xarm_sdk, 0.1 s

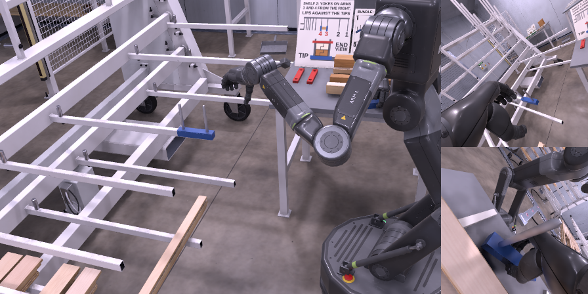R 214 -392 19, 14 9 -99, -56 83 0, 25, tips 15 26 124, 24 66 126, 7 66 125, -10 40 61, -21 39 55. L 432 313 350, 31 -14 -94, -84 42 -34, 60, tips 15 -9 124, 21 -84 125, 4 -84 125, -12 -85 122, -27 -87 109. Base. Camera -419 1462 1076, 54 -64 -54, -80 -59 -10
right.set_servo_cartesian([214.3, -392.0, 18.7, -179.9, 9.8, -146.1])
right.set_gripper_position(221)
right.move_thumb(15.1, 26.1, 124.0)
right.move_index(24.0, 65.9, 125.5)
right.move_middle(6.5, 66.2, 124.9)
right.move_ring(-9.8, 40.0, 60.7)
right.move_little(-20.9, 39.2, 55.0)
left.set_servo_cartesian([432.1, 312.6, 350.0, -159.9, 0.8, -115.9])
left.set_gripper_position(528)
left.move_thumb(15.1, -9.4, 124.3)
left.move_index(20.7, -83.9, 125.5)
left.move_middle(4.1, -84.0, 125.0)
left.move_ring(-12.4, -84.7, 121.7)
left.move_little(-27.3, -87.0, 109.4)
base.move(0.0, 0.0, 0.0)

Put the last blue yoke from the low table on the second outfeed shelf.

right.set_servo_cartesian([214.1, -392.0, 18.9, -179.8, 9.8, -146.1])
right.set_gripper_position(89)
right.move_thumb(18.0, 56.9, 112.0)
right.move_index(21.5, 48.1, 119.4)
right.move_middle(5.6, 50.3, 117.9)
right.move_ring(-9.8, 41.0, 57.3)
right.move_little(-21.1, 40.2, 52.7)
left.set_servo_cartesian([431.8, 312.5, 350.1, -160.0, 0.8, -115.9])
base.move(0.0, -0.1, 0.0)
